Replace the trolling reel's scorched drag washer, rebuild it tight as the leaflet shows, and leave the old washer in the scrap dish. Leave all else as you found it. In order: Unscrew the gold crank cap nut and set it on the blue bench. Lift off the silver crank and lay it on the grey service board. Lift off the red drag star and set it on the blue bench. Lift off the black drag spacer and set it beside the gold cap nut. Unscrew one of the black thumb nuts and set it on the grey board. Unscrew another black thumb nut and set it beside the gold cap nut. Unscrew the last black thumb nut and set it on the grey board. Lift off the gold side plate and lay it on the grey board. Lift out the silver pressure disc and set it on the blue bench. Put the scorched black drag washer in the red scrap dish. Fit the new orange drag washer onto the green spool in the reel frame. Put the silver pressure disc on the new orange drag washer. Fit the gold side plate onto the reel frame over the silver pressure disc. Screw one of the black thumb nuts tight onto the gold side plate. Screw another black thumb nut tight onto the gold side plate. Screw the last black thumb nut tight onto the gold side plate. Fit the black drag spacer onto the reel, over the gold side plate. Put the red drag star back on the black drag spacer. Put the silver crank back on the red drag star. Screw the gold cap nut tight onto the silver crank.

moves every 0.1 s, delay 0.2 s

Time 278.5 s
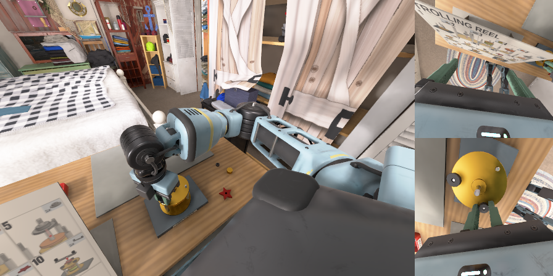C540 R470605303500600500591500458022e535559343 L396546244501600501574499567110e405491166 E458539

R500500500499501500515
R500500500499501500509
R500500500500501500500
hold
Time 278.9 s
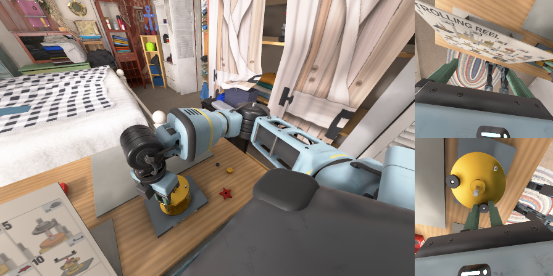C540 R470605303500600500590500456027e535559343 L396546244501600501574499567110e405491166 E458539

R500499500
R500492500
R500484500
R500476499
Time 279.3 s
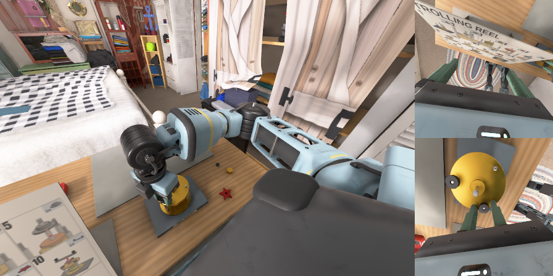C540 R470605303500600500590500455031e535559343 L396546244501600501574499567110e405491166 E458539

R500472502500496500504
R503476514500481500500
R506485529500466500500
R508493539500460500500
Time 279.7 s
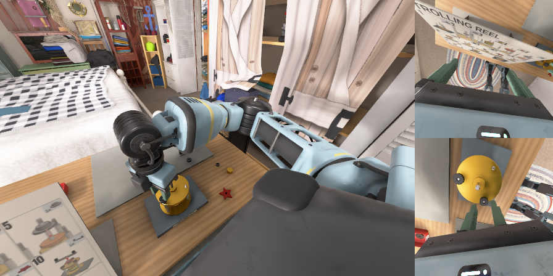C540 R470595303500600500591500458034e534554343 L396546244501600501574499567110e405491166 E458539

R509498544501459500500e525496505
R509500545501459500500e524496504
R509500545501459500503
R509501545501459500500
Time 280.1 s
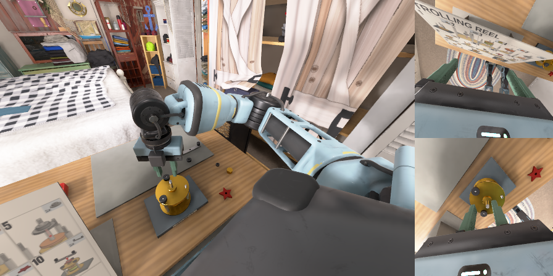C540 R472591316500600500600500504035e543552345 L396546244501600501574499567110e404491166 E458539

R509502543500459500500
R508504541500458500497
R508510539501458500500
R507515536501457500500
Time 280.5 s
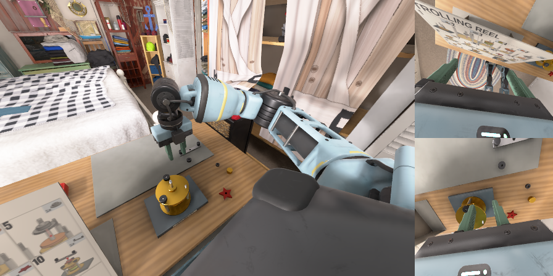C540 R476592338500600499574500567038e552552346 L396546244501600501574499567110e404491166 E458539

R506526530501455500500
R504537523501453500500
R504542517501455500500
R503539513501461500500e503511499
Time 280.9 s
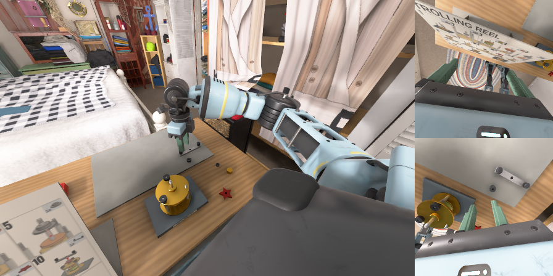C540 R479597352500600499526501596035e555554347 L396546244501600501574499567110e404491166 E458539

R502531508501470500500
R501521505501479500500
R500512503500489500500
R500505501500496500500
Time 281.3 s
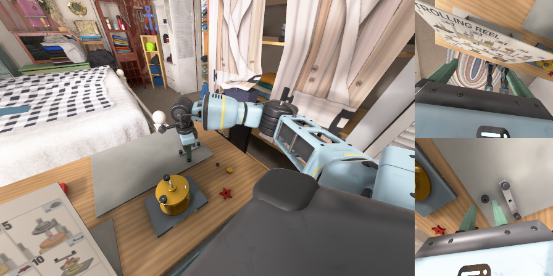C540 R481615359500600500461500592035e556560346 L396546244501600501574499567110e404491166 E458539

hold
hold
R500505500
R499510500
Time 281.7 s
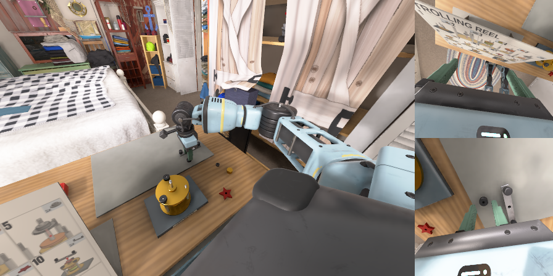C540 R481618360500600500451500587035e556561346 L396546244501600501574499567110e405491166 E458539

R499513499
R499512499
R500511500
R500509500
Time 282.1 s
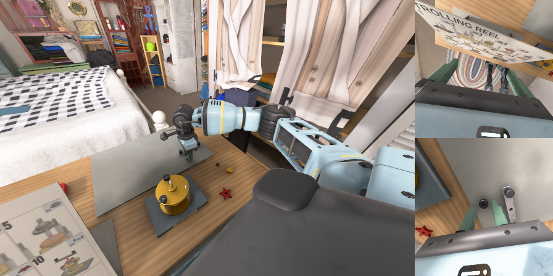C540 R481622360500600500452500587035e556562346 L396546244501600501574499567110e405491166 E458539

R500505500
hold
hold
R500500500500500500477
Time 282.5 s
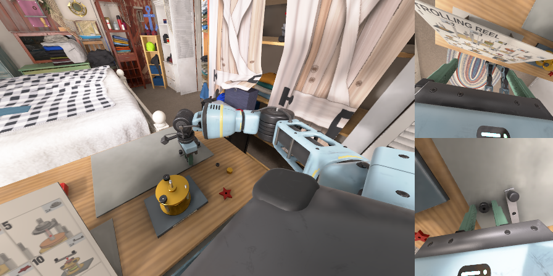C540 R481626360500600500452500587035e556564345 L396546244501600501574499567110e405491166 E458539

hold
hold
hold
hold
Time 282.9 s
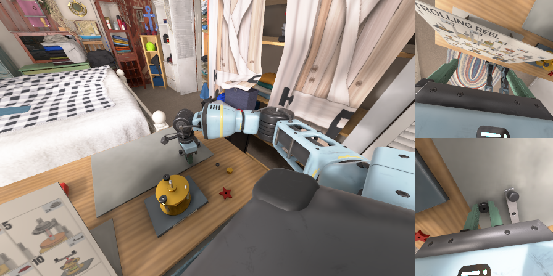C540 R481626360500600500452500587022e556564345 L396546244501600501574499567110e405491166 E458539

hold
R500492500500498500500
R500482499500494500500
R500470496500483500500
R501461493500471500500
R501453492500462500500
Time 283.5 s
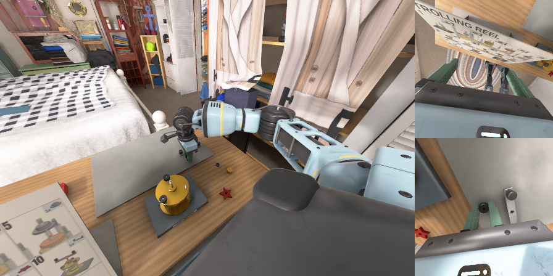C540 R481622360500600500448500585022e556562345 L396546244501600501574499567110e405491166 E458539

R501450490500457500500
R501455482500454499500
R503463472500451499500e501482501
R503475460500451499500e503487500
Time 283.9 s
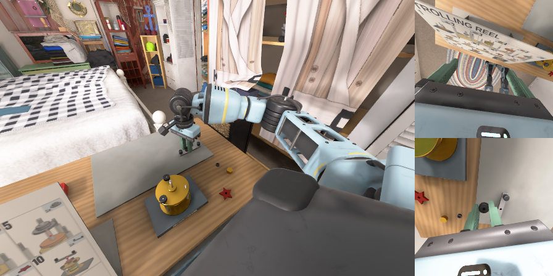C540 R481605357499600500416499554022e557554347 L396546244501600501574499567110e404491166 E458539

R504487452500452499500e501494500
R504495448500453500500
R505500446500455500500
R504501448500457500500
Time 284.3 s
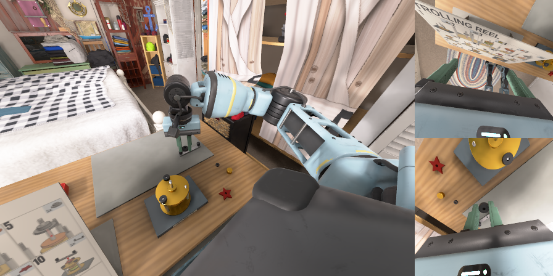C540 R482592343500600501401500484022e558549347 L396546244501600501574499567110e404491167 E458539

R504505452499460499500
R503513468499469499500
R501520485500480499500
R500521495500491500500
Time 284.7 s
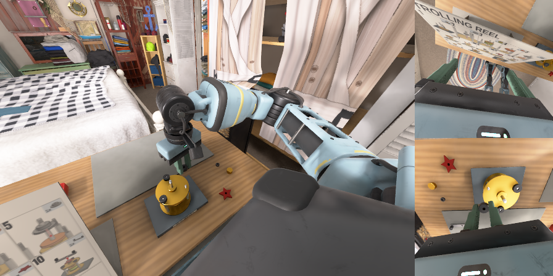C540 R484591321499600501433500426022e555550347 L396546244501600501574499567110e404491166 E458539

R500518499
R500510500
Re500498500
R500500500
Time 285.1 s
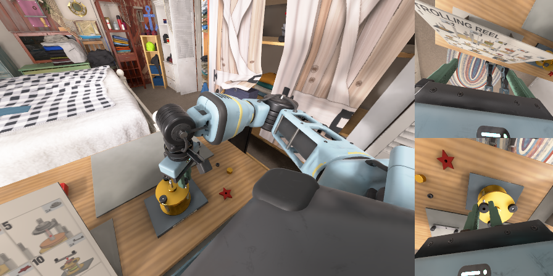C540 R485599314500600500454500411022e554555346 L396546244501600501574499567110e404491166 E458539

hold
hold
R500502500
R501505500500499500500
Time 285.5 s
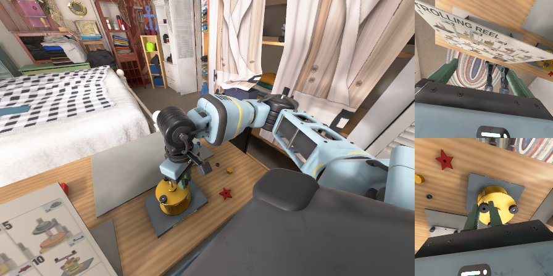C540 R485600314500600500454500411022e554554347 L396546244501600501574499567110e404491166 E458539

R501505500500494500500
R501504500500488500500
R500503500500483500500
R500502501500482500500
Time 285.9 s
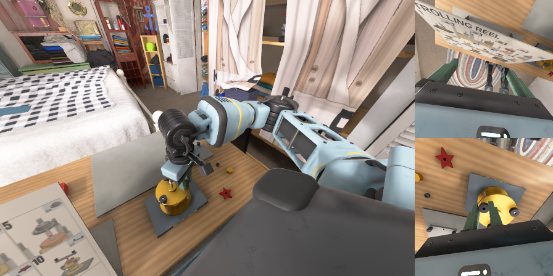C540 R485602314500600500460500409022e555555346 L396546244501600501574499567110e404491166 E458539

R500503501500482500500
R500503501500482500500
R501503501500481499500
R501503501501482499500
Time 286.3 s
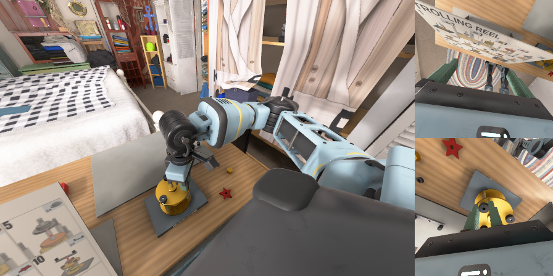C540 R485603314500600500486500401022e555556347 L396546244501600501574499567110e405491167 E458539

R500504501501487500500
R500504501500494500500
R501504501
R501504501
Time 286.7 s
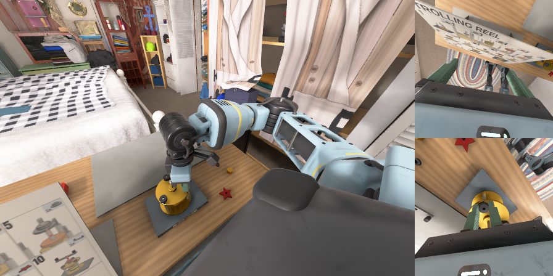C540 R485604314500600500509500400022e555556346 L396546244501600501574499567110e405491167 E458539

R501505501
hold
R500500501500500500500
hold
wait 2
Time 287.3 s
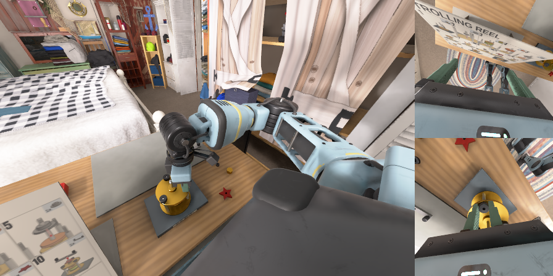C540 R485604314500600499509499400022e555557346 L396546244501600501574499567110e405491166 E458539

hold
R500501501
R500502501501504500500
R500502501501524500500
R500502501500546500500
R500502501500556500500
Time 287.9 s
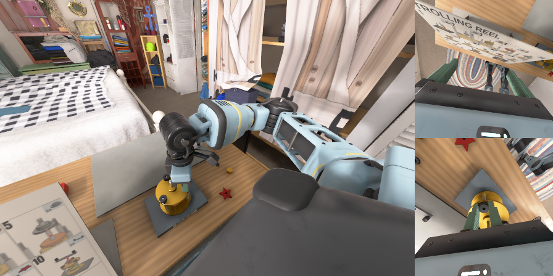C540 R485604314500600499507499400022e555557346 L396546244501600501574499567110e404491167 E458539

R500502501500557500500e499500500
R500502501500557500500
R500502502500558500500
R501502502499558500500
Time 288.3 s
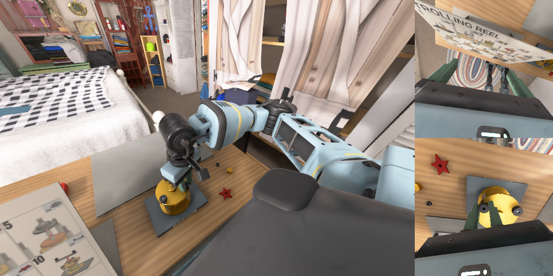C540 R485604314500600500438500422022e555557346 L396546244501600501574499567110e404491167 E458539

R501502502499558500500
R501502502500557500500e501501500
R501502502500557500500
R501502502500558500500
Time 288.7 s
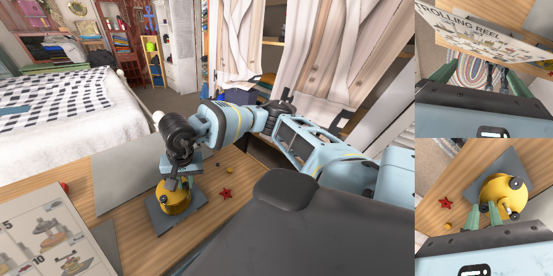C540 R485604314500600500400500496022e555559346 L396546244501600501574499567110e405491167 E458539

R501502502500558500500
R502502502500558500500e502501500
R502502502500558500500
R502502501500558500500
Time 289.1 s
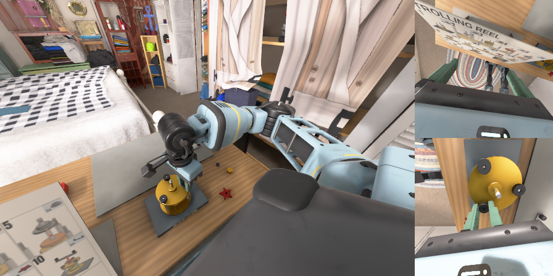C540 R485604314500600500431500572022e554560346 L396546244501600501574499567110e405491167 E458539

R502502501500557500500
R502502501500558500500
R502502501500558500500e502501500
R502502501500557500500
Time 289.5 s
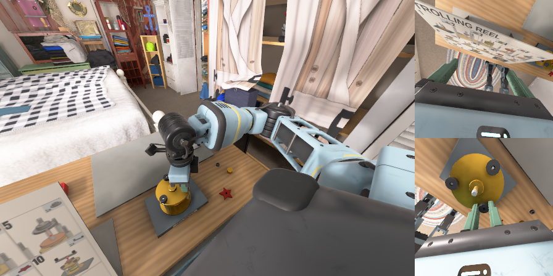C540 R485604314500600500499500600022e554560346 L396546244501600501574499567110e405491166 E458539

R502502500499557500500
R502502500499558500500
R502502500499558500500
R501502500499557500500e501501500
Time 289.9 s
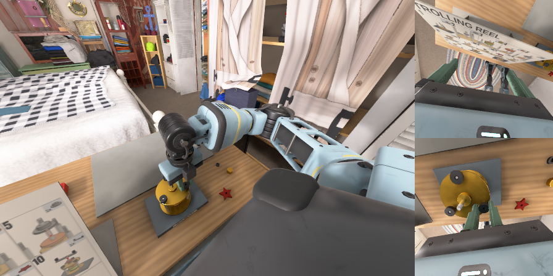C540 R485604314500600500581500558022e554562346 L396546244501600501574499567110e405491167 E458539

R501502500499557500500
R501502500499556500500
R501502500500538500500
R501502500500516500500
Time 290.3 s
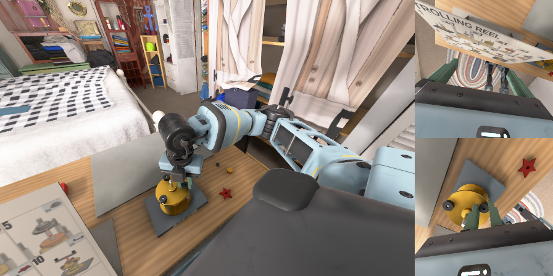C540 R485604314500600500597500476022e554562346 L396546244501600501574499567110e404491166 E458539

hold
hold
R500500500
hold
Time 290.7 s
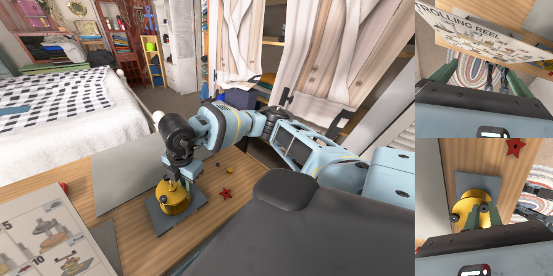C540 R485604314501600500584500445022e554563345 L396546244501600501574499567110e405491166 E458539

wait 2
R500500500500496500514
R500501500500476500509e502488502
R500502500500455500500
R501501500500446500500
R501500500500444500500e502496501
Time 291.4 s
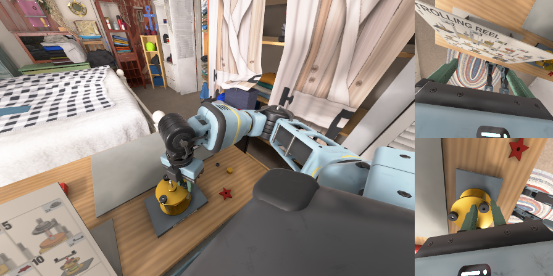C540 R485604314500600500591500458031e554561346 L396546244501600501574499567110e405491166 E458539

R500499501500444500500
R500500500501443500500
R500500500501443500500
R500500500500443500500
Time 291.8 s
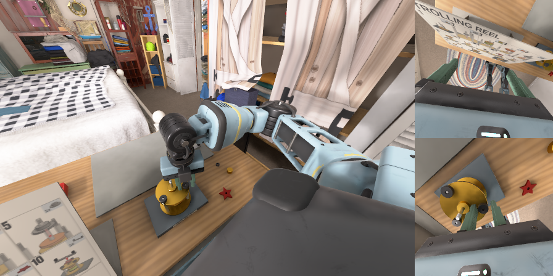C540 R485604314500600500592500539031e555559346 L396546243501600501574499567110e405491166 E458539

R499500500500444500500e500496500
R500500500500444500500
R500500500500444500500
R500500500501443499500
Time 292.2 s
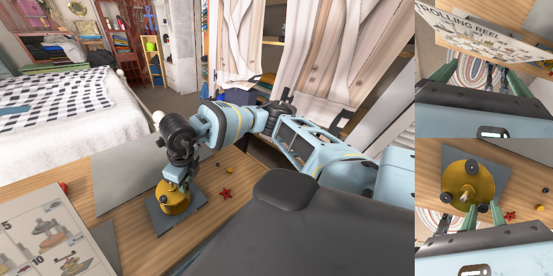C540 R485605314500600500530500595031e555558346 L396546244501600501574499567110e405491166 E458539

R500500500501443500500e499497500
R500500500500444500500
R500500500500444500500
R500499500500444500500
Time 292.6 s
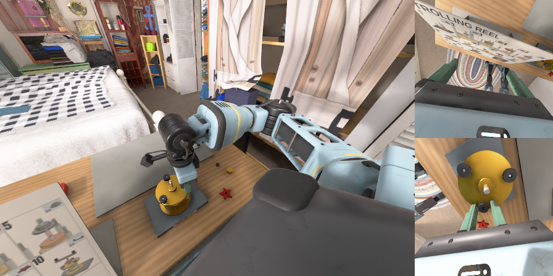C540 R485604314500600500457500590031e555558346 L396546244501600501574499567110e404491166 E458539

R500500500500444499500e500495501
R500500500501444499500
R500500500501443500500
R500500500500443500500
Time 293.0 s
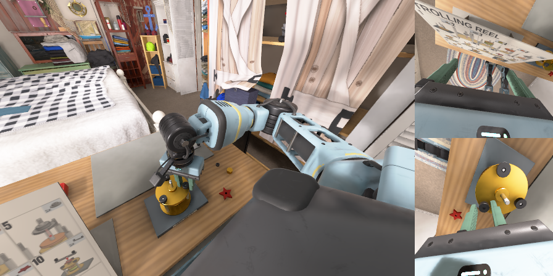C540 R485604314500600500402500517031e555557346 L396546244501600501574499567110e405491166 E458539

R500500500500443500500
R500500500500444500500
R500500500500447499500e501496501
R500500500500465499500
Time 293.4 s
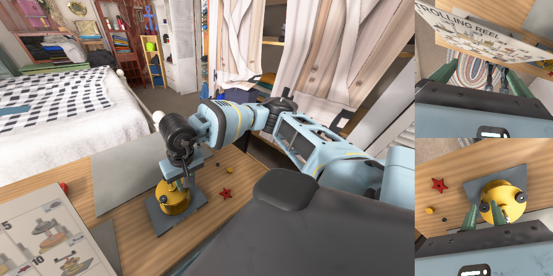C540 R485604314500600500423500436031e555556346 L396546244501600501574499567110e405491166 E458539

R500499500501487500486
hold
hold
R500500501500500500500
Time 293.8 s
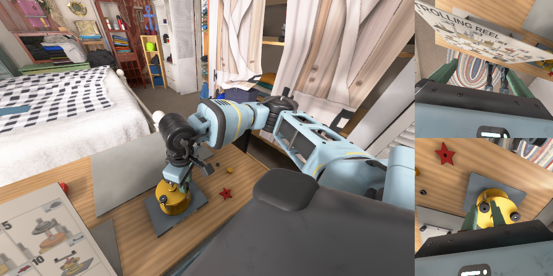C540 R485604314500600500465500406023e555555346 L396546244501600501574499567110e405491166 E458539

R500500501500503500491
R500500501500522500500
R500500501500544500500
R500500501500555500500
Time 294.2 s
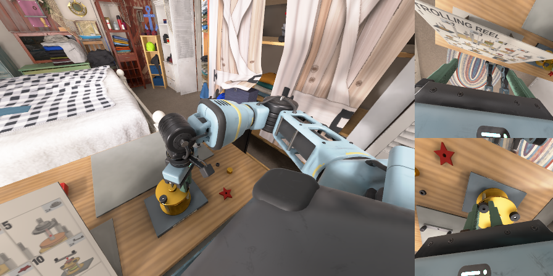C540 R485604314500600500460500408022e555555346 L396546244501600501574499567110e405491166 E458539

R500500501499557500500e501500500
R501500501499557501500
R501500501500558501500
R501500502500558501500
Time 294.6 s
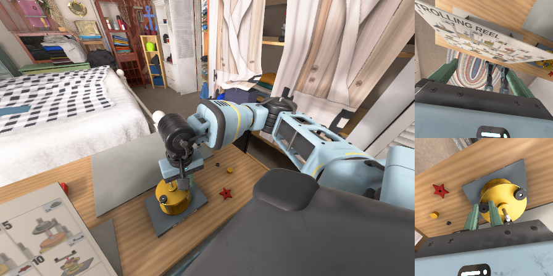C540 R485604314501600500407501464022e554556346 L396546244501600501574499567110e405491166 E458539

R501500501500558501500e501500500
R501500501500558500500
R501500501500558500500
R501500501500557501500
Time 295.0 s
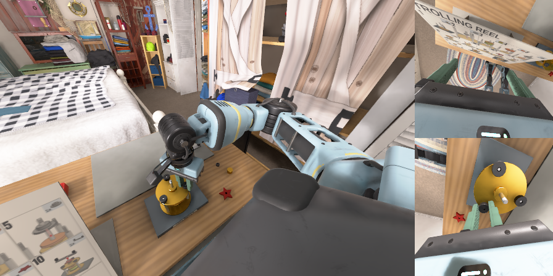C540 R485604314500600500412500547022e555557346 L396546244501600501574499567110e405491166 E458539

R501500501500557501500e502500500
R501500501500558500500
R501500501500558500500
R501500501500558500500
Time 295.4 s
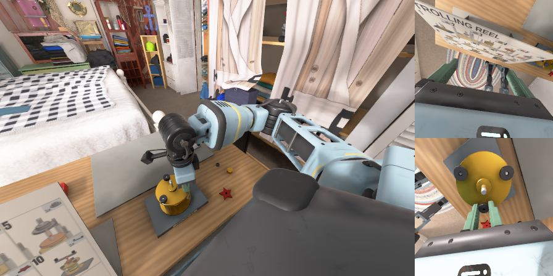C540 R485604314500600500477500597022e555558346 L396546244501600501574499567110e405491166 E458539

R501500501499558500500e501500500
R501500501499557500500
R501500501500557500500
R501500501500558501500
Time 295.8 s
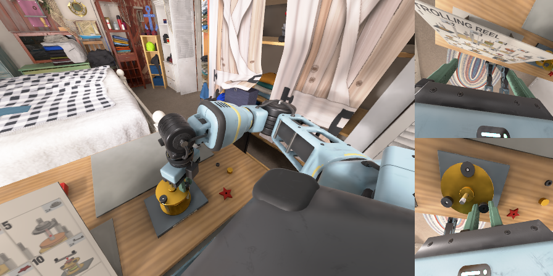C540 R485604314500600500559500581022e554558346 L396546244501600501574499567110e405491166 E458539

R501500501500557501500
R501500501499557501500e503500500
R501500501499557501500
R501500501500556500500
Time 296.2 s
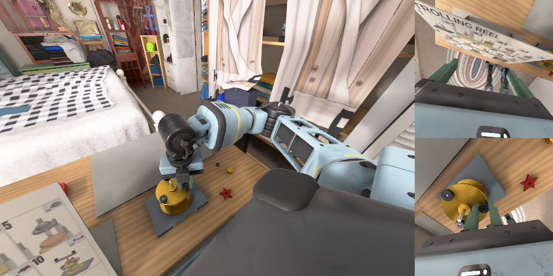C540 R485604314500600500600500508022e554560346 L396546244501600501574499567110e405491166 E458539

R501500501500538500500
R501500501500515500500
hold
hold
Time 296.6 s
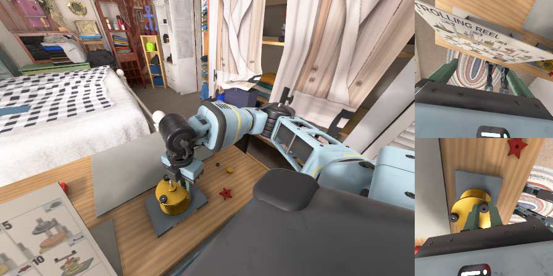C540 R485605314500600500584500446022e554560346 L396546244501600501574499567110e405491166 E458539

R500500501500477500515
R500500500500453500508
R500500500501444500500e500495501
R500500500501443500500
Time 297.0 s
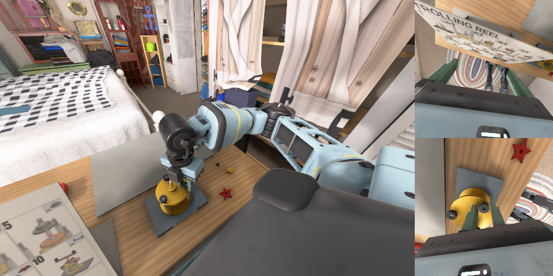C540 R485605314500600500594500466035e554561346 L396546244501600501574499567110e405491166 E458539

R500499500500443500500
R500500500500443500500
R500500500501443500500
R500500500501443500500e500495500
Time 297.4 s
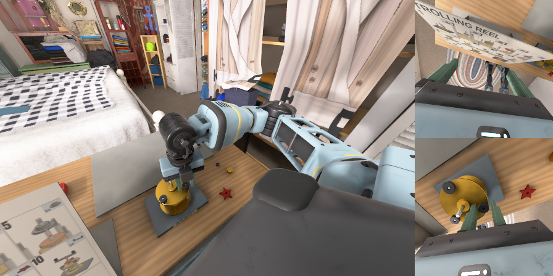C540 R485604314500600500587500549030e555559346 L396545243501600501574499567110e405491166 E458539

R500500500500444500500
R500500500500444499500
R500501500501444499500
R500500500501443500500
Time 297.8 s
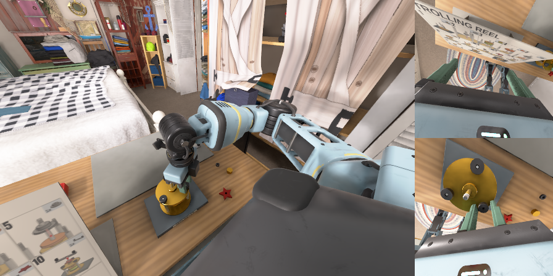C540 R485605314500600500530500595030e555558346 L396546244501600501574499567110e405491166 E458539

R500500500500443500500e502496501
R500500500500444500500
R500500500500444500500
R500499500500443500500
